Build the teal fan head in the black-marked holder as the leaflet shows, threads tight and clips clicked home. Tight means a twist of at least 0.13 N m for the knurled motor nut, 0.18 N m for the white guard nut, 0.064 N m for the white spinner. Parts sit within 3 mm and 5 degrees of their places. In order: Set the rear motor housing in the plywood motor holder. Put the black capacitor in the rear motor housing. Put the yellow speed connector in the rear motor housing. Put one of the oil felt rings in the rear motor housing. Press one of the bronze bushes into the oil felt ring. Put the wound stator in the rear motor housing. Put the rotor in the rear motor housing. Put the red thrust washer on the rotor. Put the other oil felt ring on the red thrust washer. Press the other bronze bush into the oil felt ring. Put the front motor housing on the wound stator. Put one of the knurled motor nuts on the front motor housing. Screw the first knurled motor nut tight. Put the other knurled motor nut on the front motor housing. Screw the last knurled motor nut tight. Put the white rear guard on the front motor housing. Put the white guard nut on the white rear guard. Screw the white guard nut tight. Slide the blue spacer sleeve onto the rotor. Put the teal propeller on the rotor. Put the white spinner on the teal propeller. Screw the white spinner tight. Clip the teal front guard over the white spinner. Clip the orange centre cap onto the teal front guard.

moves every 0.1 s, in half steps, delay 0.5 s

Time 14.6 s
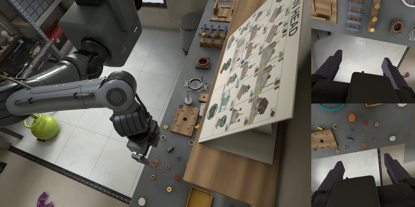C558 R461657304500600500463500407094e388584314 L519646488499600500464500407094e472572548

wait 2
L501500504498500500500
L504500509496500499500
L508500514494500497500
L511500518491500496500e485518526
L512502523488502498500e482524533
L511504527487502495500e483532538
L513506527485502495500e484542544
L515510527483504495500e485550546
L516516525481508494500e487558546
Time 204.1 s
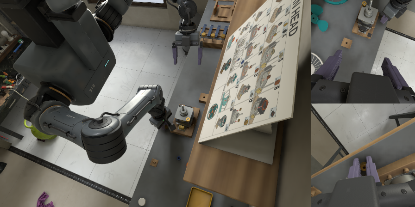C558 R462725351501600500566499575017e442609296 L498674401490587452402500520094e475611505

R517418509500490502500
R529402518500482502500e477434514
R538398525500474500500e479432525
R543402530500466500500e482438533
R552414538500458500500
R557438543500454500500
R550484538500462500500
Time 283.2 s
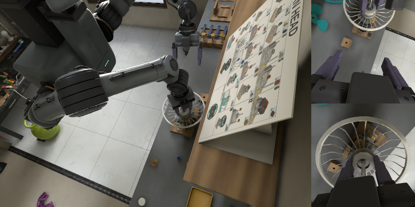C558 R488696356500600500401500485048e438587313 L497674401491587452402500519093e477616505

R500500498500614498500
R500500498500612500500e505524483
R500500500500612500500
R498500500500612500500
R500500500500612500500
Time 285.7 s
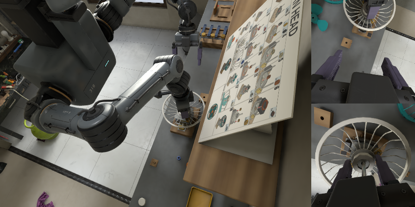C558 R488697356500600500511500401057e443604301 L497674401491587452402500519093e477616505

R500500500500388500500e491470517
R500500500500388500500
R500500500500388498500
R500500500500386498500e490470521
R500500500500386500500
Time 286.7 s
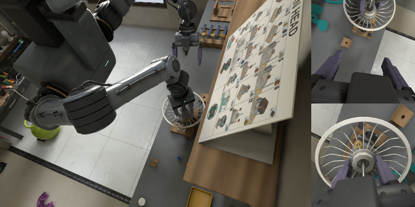C558 R488697355501600500586499551057e439589310 L497674401491587452402500519093e477616505

R500500500500388500500e497494504
R500498500500388500500e501504492
R500500500500388500500e501502494
R500500500500388500500e500498500
R500500500500388500500e500498500
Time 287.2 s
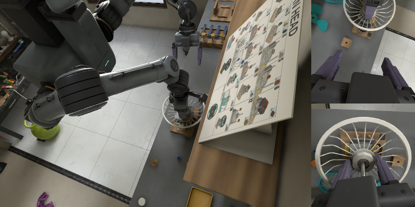C558 R488697355500600500494500600057e437583316 L497674401491587452402500519093e477616505

R500500500500386500500e498498502
R500500500500386500500e500500500
R500500500500388500500e501504496
R500500500500396500460
R500500500500436500460
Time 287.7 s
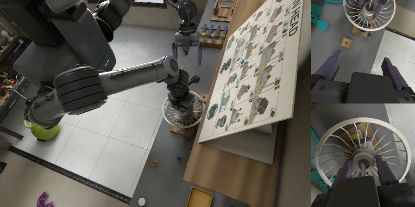C558 R488697356500600500409500542057e437584316 L497674401491587452402500519093e477616505

R500500500500478500460
R500500500500498500460
R500500500500500500490
R500500500500500500490
R500500500500500500490
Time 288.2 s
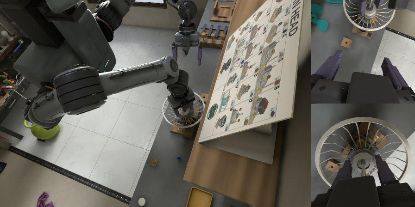C558 R488697356500600500417500444057e436583317 L497674401491587452402500519093e477616505

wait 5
R500500500500550500500
R500500500500598500500
R500500500500610500500
R500500500500612500500
R500500500502612500500
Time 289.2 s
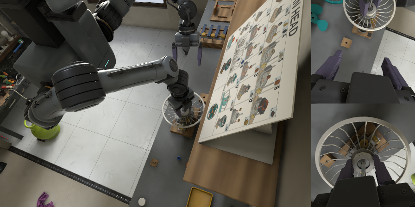C558 R488697356500600500419500441048e436582317 L497674401491587452402500519093e477616505

R500500500502612500500
R500500500500614500500
R500500500500614500500
R500500500502612500500e507524483
R500500500500612500500
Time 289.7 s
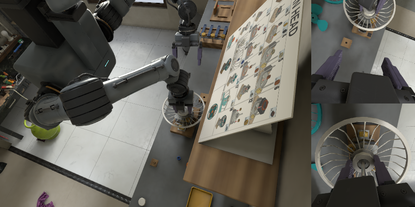C558 R488697356500600500408500538048e439590310 L497674401491587452402500519093e477616505

R500500500500612500500
R500500500502612500500
R500500500500612500500
R500500500500612500500e501510494
R500500500500614500500e498500498
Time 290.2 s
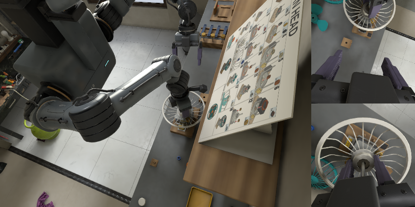C558 R488697356500600500492500600048e442598304 L497674401491587452402500519093e477616505

R500500500500614500500e498496500
R500500498500612500500e498498498
R500500498500612500500e501504496
R500500498500614500500e498500498
R500500498500614500500e498500498
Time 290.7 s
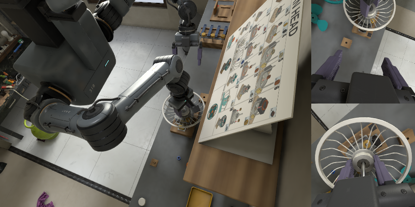C558 R488697355500600500584500554048e443603302 L497674401491587452402500519093e477616505

R500500498498612500500e500498500
R500500498500612500500e500500500
R498500498500612500500e498498500
R498500498498604500514
R498500498500564500509
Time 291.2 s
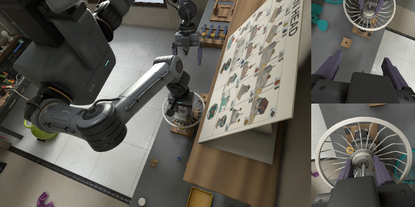C558 R488697355500600500586500450048e443603301 L497674401491587452402500519093e477616505

R498500498500522500500
hold
hold
hold
hold
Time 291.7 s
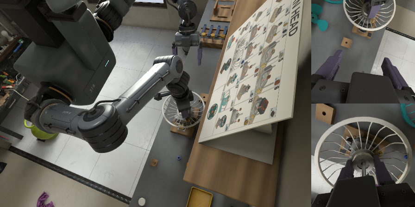C558 R488697355500600500512500401048e443605300 L497674401491587452402500519093e477616505

hold
R500500500500492500500e499492504
R500500500500452500500e497482508
R500500500500408500500
R500500502500390500500
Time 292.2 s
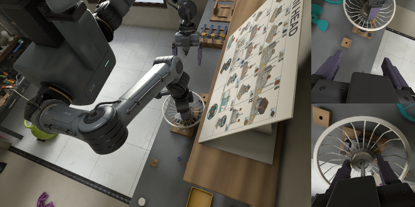C558 R487697355500600500510500401057e443605301 L497674401491587452402500519093e477616505

R500498502500388500500e493468517
R500500500500388500500
R500500500500388500500
R500500500500388500500e492472519
R500500500500388500500
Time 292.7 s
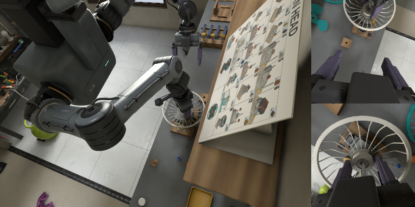C558 R487697355500600500564500423057e442601302 L497674401491587452402500519093e477616505

R500500500500388500500
R500500498500388500500e490470523
R500498500500388500500
R500500502500386500500
R500500500500388500500e491472527
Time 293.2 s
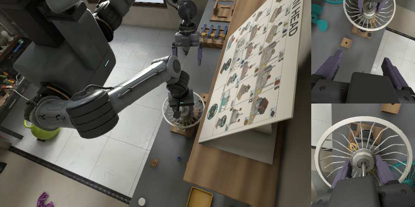C558 R488697355500600500598500521057e440593308 L497674401491587452402500519093e477616505

R500500500500388498500e492480519
R502498500500388498500e495492507
R500500500500388500500e500500500
R500498500500388500500e501502496
R502500500500388500500
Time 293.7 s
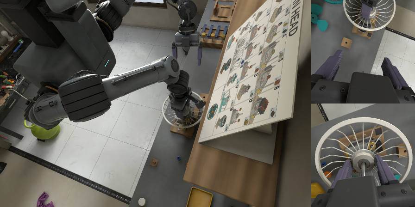C558 R488697355500600500527500596057e438585315 L497674401491587452402500519093e477616505

R500502500500388500500e499500504
R500500500500386500500e503504494
R500500498500386500500e500502498
R500498500500388500500e500500500
R498500500500388500500e500500500
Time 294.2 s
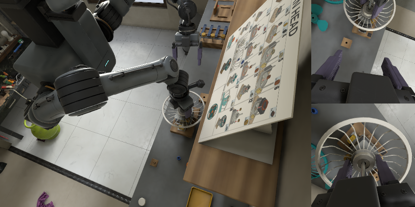C558 R488697356500600500427500569057e437583316 L497674401491587452402500519093e477616505

R500500500500396500460e500498502
R500500500500436500460
R500500500500478500460
R500500500500496500460
R500500500500502500490
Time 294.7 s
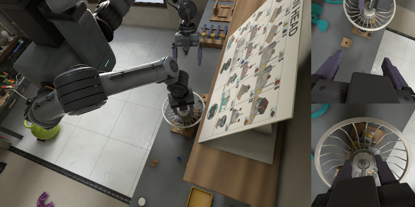C558 R488697356500600500406500467057e437584316 L497674401491587452402500519093e477616505

R500500500500502500490
R500500500500500500490
hold
hold
hold
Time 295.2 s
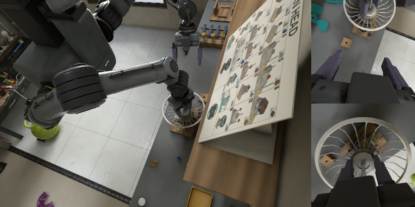C558 R488697356500600500419500441048e437583316 L497674401491587452402500519093e477616505

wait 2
R500502500500548500500
R500502500500598500500
R500502500500612500500
R500502500500612500500
R500502500500614500500
R500502500502614500500
R502502500500612500500e510528481
R502502500500612500500
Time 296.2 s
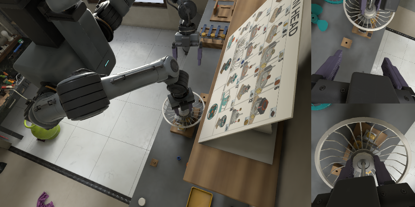C558 R488697356500600500400500495048e438587312 L497674401491587452402500519093e477616505

R502502500502614500500
R502502500500614500500e507528483
R500502500500612500500
R500502500500612498500
R502502498500614498500
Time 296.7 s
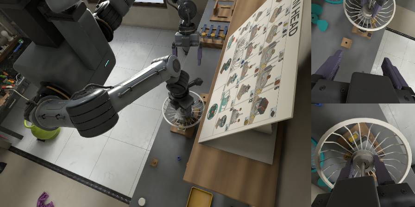C558 R488697356500600500450500587048e441595306 L497674401491587452402500519093e477616505

R502500498500614500500e501510494
R502500498502612500500e498498500
R502500498500612498500e498496500
R500500498500612498500e500502498
R500500498500612500500e498498498
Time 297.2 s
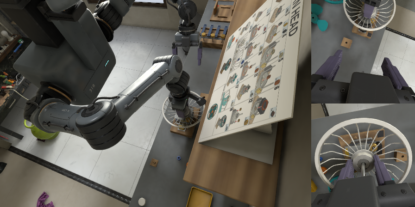C558 R488697356500600500554500584048e443604302 L497674401491587452402500519093e477616505

R500500498500612500500e500498500
R500500498498614500500e500496502
R500502498498614500500e500500500
R500502498500612500500e500504498
R500502498500612500500e500500500
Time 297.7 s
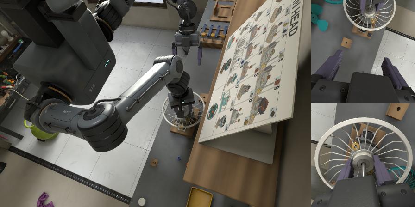C558 R488697356500600500600500491048e443604302 L497674401491587452402500519093e477616505

R498502498500604500514
R498502498500564500509
R498502498498522500500
hold
hold
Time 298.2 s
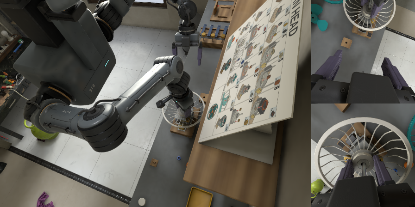C558 R488698356500600500538500407048e443604302 L497674401491587452402500519093e477616505

hold
R502498502500492500500
R502498502500452500500e497484508
R500500500500408500500
R500500500500390500500e494472513
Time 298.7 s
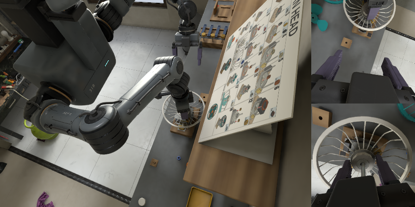C558 R487698355500600499510499400057e443605301 L497674401491587452402500519093e477616505

R500500502500388500500
R500500502500388500500
R498500500500388500500e493470517
R500500498500388500500
R500500500500386500500
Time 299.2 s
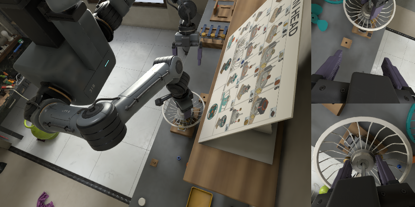C558 R488698355500600499563499423057e442601303 L497674401491587452402500519093e477616505

R500500500500386500500e492470523
R500498500500388500500
R500500500500388500500
R500500500500388500500e489472526
R500500500500388500500
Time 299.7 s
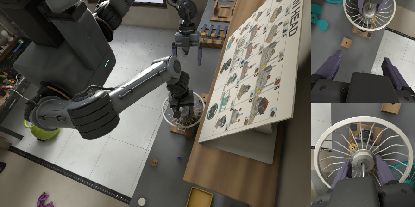C558 R488698355500600500598500521057e441594307 L497674401491587452402500519093e477616505

R500500500500388500500e493482517
R502498500500388498500e497490508
R500498498500388500500e498498500
R500500500500388500500e500500500
R500500502500388500500e500498502
